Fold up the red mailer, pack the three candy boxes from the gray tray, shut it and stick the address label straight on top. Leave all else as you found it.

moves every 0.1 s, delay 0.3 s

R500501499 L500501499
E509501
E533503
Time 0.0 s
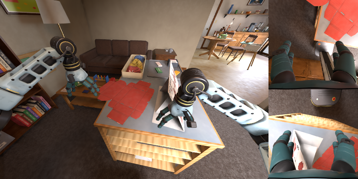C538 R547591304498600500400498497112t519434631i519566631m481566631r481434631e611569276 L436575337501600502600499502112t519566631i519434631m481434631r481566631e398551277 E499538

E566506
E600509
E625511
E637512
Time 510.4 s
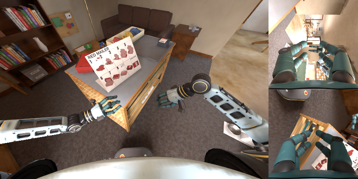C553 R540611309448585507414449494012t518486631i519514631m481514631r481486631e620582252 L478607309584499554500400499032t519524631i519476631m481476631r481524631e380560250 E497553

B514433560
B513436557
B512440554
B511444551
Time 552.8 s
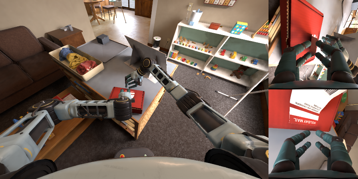C553 R491623353438578491423437489013t519485632i519514631m481514631r481486631e565587292 L488613321494570571496428570011t518514631i519487631m481487631r481514631e417584281 E497553

Rt500498500
R500498499
R501494498t500499500 Lm500499500
R503491498
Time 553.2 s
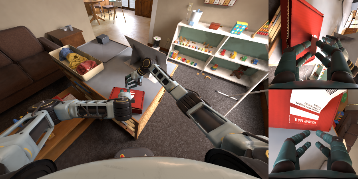C553 R491623353438578491423437489013t519485632i519514631m481514631r481486631e564587292 L488613321493570571496428570011t518514631i519487631m481487631r481514631e417584281 E497553

R504491497t500501500 Lm500498501
R505494495t500502500 Lm500499501
R503497492
R502499488
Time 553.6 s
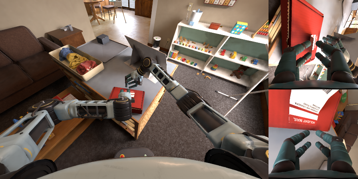C553 R491622353438578491423437488014t519484632i519514631m481514631r481486631e565587292 L488613321494570571496429570011t518514631i519487631m481487630r481514631e417584281 E497553

R500499485t500501499
R499500481
R497501479
R496501479
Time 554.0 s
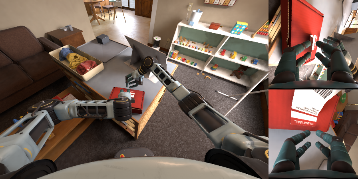C553 R492620351438578492423437488012t519486632i519514631m481514631r481486631e567588292 L488613321494570571496429570011t518514631i519487631m481486631r481514631e417584281 E497553

R497501483
R498502488
R499503494
R499505497
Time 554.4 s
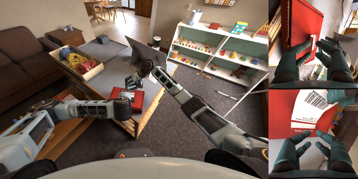C553 R492620345438578492423437489011t519486631i519514631m481514631r481486631e570591289 L488613321494570571496429570011t518514631i519487631m481486631r481514631e417584281 E497553

R500506498
R500507498
R500508498
R500508498
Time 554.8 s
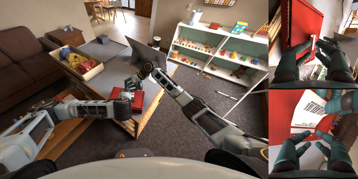C553 R491621343438578492423437488011t519486631i519514631m481514631r481486631e571592288 L488613321494570571496429570011t518514631i519487631m481486631r481514631e417584281 E497553

R500508498
R500506498
R500506499t500499501
hold
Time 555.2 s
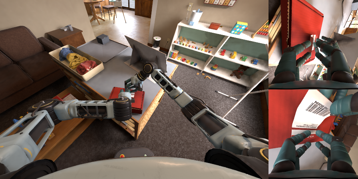C553 R491623342438578491423437488011t519486631i519514631m481514631r481486631e571593287 L488613321494570571496429570011t518514631i519487631m481486631r481514631e417584281 E497553

Rt500496502r500497501
Rr500496501
Rt500494502r500495501
Rt500493502r500494502
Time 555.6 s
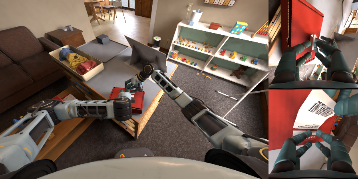C553 R491624342438578491423437488008t519489630i519514631m481514631r481489630e571593287 L488613321494570571496429570011t518514631i519487631m481486631r481514631e416584281 E497553

hold
Rt500492503r500494502 Lt500510500i500489500m500490500r500510500
Rt500492503r500493502 L499501498
Rt500492503 L499501497i500491500r500509500
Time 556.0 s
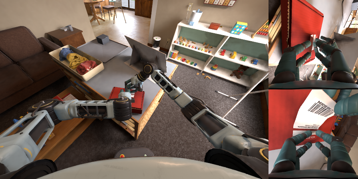C553 R491624343438578491423437489009t519489630i519514631m481514631r481488630e571593287 L488613321493570571496429570011t518514631i519487631m481486631r481514631e416584281 E497553

Rt500492503 L499501495
Rt500492503r500493503 L499501494
Rt500491503r500492503 L499501494
L499501494
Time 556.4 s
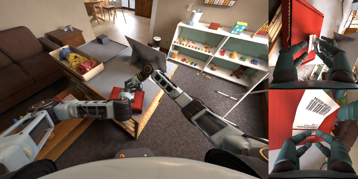C553 R491624343438578491423437488010t519488631i519514631m481514631r481488630e571593287 L488613321494570571496428570030t519523631i519477631m481477631r481523631e416584281 E497553

Rt500491502 L499501495
L499501496
Rt500491502r500492503
hold
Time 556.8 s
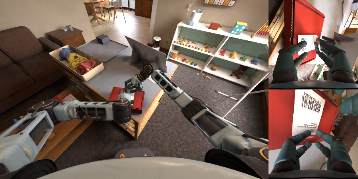C553 R491624343438578491423437488011t519487631i519514631m481514631r481487631e571593287 L488613319494570571496428570031t519524631i519476631m481476631r481524631e416584281 E497553

R500505499t500491502r500491503
hold
Rt500491502
Rr500491502
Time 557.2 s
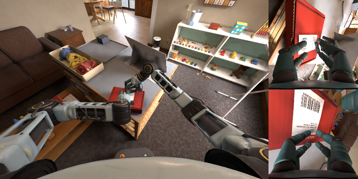C553 R491624343437578492423437488011t519486631i519514631m481514631r481487631e571593287 L488613318494570571496428570031t519524631i519476631m481476631r481524631e416584281 E497553

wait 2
L501500501
Rr500491503
hold
Rr500490503 L500501500
hold
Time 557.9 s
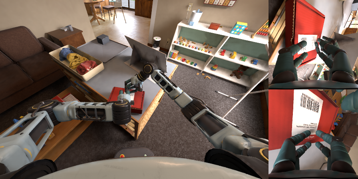C553 R491623343437578492423437488012t519486631i519514631m481514631r481486631e571593287 L488613318494570571496429570031t519524631i519476631m481476631r481524631e416584281 E497553

hold
R500502499 L499501495500503500500t500488500i500512500m500512500r500488500
R500497499 L499502491500505500500
R500492499 L497503486500509500500t500489500i500512500m500512500r500488500
R501488499500500499500t500493502 L496504482500512500500t500495498i500508497m500508497r500492497
R503490496501502495500t500497501 L496506480500515500500t500498500i500504500m500503500r500496500
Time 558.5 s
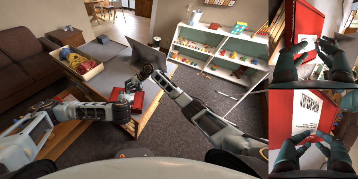C553 R491623342438578492423437488013t519485631i519514631m481514631r481486631e571593287 L488613318495570571497429570021t518518631i519481631m481481632r481519631e416584280 E497553

R504493493501505490500t500505499r500503499 L495507480500515500500t500495498i500508497m500508497r500492497
R504498491502507486500t500507498r500507498 L495510480500511500500t500500501i500500501m500500501r500500501
R504499491502508484500t500507498r500508498 L495513480t500496499i500506498m500506498r500494498
R503500491502508483500 L495518481t500502501i500497501m500497501r500503501
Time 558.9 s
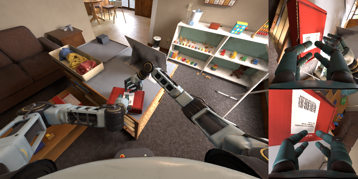C553 R491620342440579492421439489020t519478633i519514631m481514631r481477634e572592287 L487614312505570571506428570004t518510631i519490630m481490630r481510630e410583277 E497553

R503500491502508483500r500503499 L495520482501500500500i500497501
R502500491502508483500 L496523485r500503501
R501500492502507484500 L497524489
R499501492501507484500 L498525493501500499500
